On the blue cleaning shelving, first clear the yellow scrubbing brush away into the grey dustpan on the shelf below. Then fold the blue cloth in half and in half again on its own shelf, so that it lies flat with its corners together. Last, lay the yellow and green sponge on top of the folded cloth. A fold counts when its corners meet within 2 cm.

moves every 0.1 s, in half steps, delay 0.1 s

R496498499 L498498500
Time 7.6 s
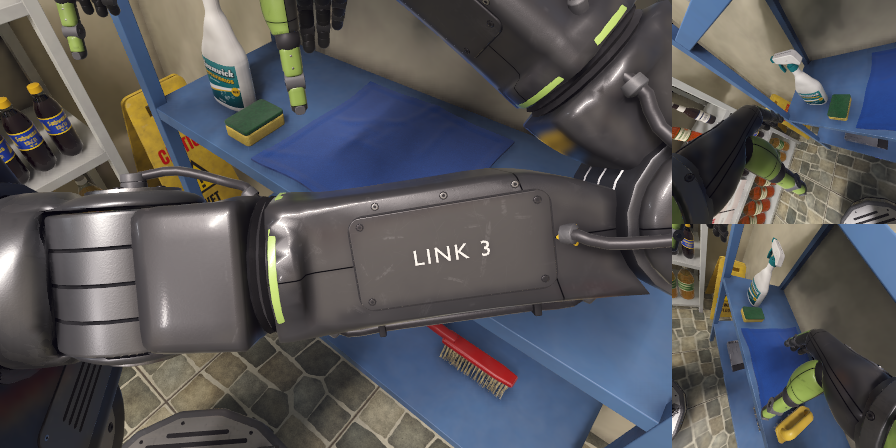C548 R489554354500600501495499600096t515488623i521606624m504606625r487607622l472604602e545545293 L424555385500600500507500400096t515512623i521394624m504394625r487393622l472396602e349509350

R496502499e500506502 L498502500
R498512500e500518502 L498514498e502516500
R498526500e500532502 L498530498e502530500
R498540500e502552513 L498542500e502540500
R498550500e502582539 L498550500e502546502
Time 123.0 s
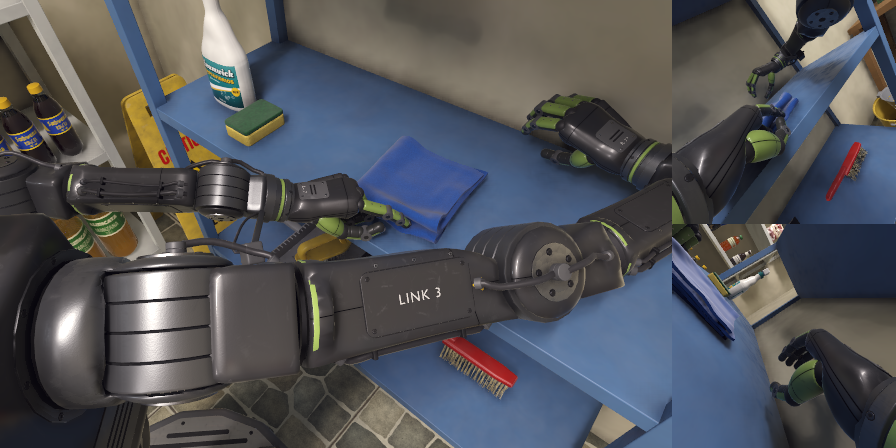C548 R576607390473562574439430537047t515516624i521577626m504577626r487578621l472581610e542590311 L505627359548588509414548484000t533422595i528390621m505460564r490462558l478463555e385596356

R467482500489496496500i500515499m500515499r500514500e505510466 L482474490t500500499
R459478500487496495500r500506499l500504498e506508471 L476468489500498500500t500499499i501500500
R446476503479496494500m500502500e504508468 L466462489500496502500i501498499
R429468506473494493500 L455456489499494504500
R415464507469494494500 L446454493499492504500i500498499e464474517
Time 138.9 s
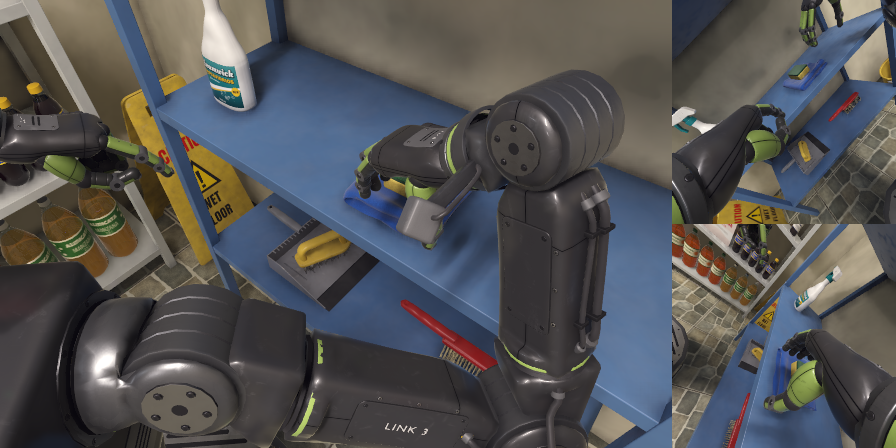C548 R514589336499598517435486575081t515499624i521595625m504595626r487595621l472596607e541614287 L426595354522597512415525454000t533422594i529390621m505460564r490462558l478463555e321568354

hold
hold
hold
hold
hold
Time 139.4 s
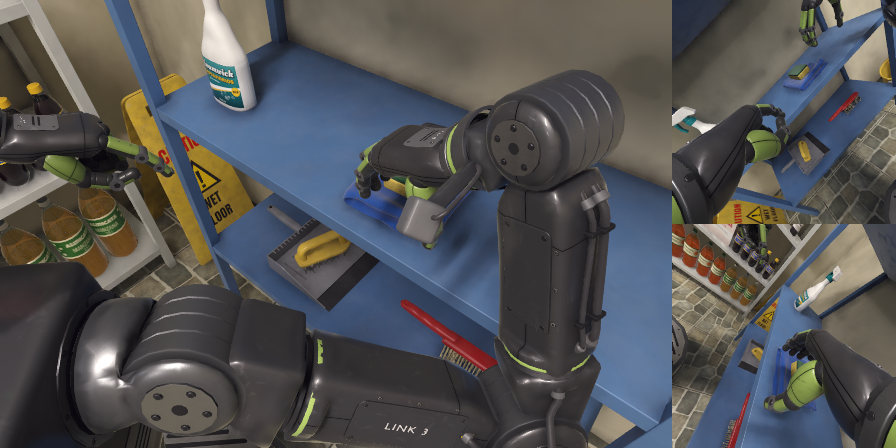C548 R514589336499598517435486575081t515499624i521595625m504595626r487595621l472596607e541614287 L426595354522597512415525454000t533422594i529390621m505460564r490462558l478463555e321568354

done
